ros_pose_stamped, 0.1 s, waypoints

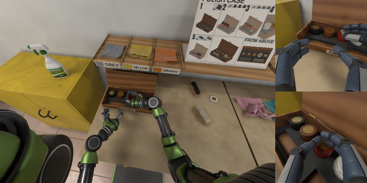R 551 142 869, 68 62 -38, 71 -68 17, 1, tips 0 -5 145, 12 8 147, -12 18 148. L 402 213 890, 92 21 -32, 22 -98 1, 56, tips 0 37 145, 12 -36 147, -12 -36 147. Base. Camera 102 10 1531, 59 9 -80, 14 -99 0
right_pose: {position: {x: 0.5507, y: 0.1424, z: 0.8695}, orientation: {x: -0.743, y: -0.370, z: -0.537, w: 0.154}}
right_gripper: {position: 0.0009}
right_thumb: {thumb_x: 0.0000, thumb_y: -0.0055, thumb_z: 0.1453}
right_index: {index_x: 0.0115, index_y: 0.0075, index_z: 0.1465}
right_middle: {middle_x: -0.0115, middle_y: 0.0175, middle_z: 0.1476}
left_pose: {position: {x: 0.4015, y: 0.2134, z: 0.8905}, orientation: {x: -0.809, y: -0.092, z: -0.578, w: 0.062}}
left_gripper: {position: 0.0560}
left_thumb: {thumb_x: 0.0000, thumb_y: 0.0372, thumb_z: 0.1454}
left_index: {index_x: 0.0115, index_y: -0.0356, index_z: 0.1466}
left_middle: {middle_x: -0.0115, middle_y: -0.0363, middle_z: 0.1466}
base: {forward: 0.0000, left: 0.0000, turn_left: 0.000}

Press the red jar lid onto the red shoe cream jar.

right_pose: {position: {x: 0.5507, y: 0.1425, z: 0.8674}, orientation: {x: -0.749, y: -0.367, z: -0.529, w: 0.155}}
right_gripper: {position: 0.0002}
right_thumb: {thumb_x: 0.0000, thumb_y: -0.0029, thumb_z: 0.1444}
right_index: {index_x: 0.0115, index_y: 0.0029, index_z: 0.1458}
right_middle: {middle_x: -0.0115, middle_y: 0.0117, middle_z: 0.1462}
left_pose: {position: {x: 0.4025, y: 0.2139, z: 0.8901}, orientation: {x: -0.810, y: -0.096, z: -0.575, w: 0.064}}
left_gripper: {position: 0.0556}
left_thumb: {thumb_x: 0.0000, thumb_y: 0.0366, thumb_z: 0.1454}
left_index: {index_x: 0.0115, index_y: -0.0355, index_z: 0.1465}
left_middle: {middle_x: -0.0115, middle_y: -0.0368, middle_z: 0.1464}
base: {forward: 0.0001, left: -0.0001, turn_left: 0.000}
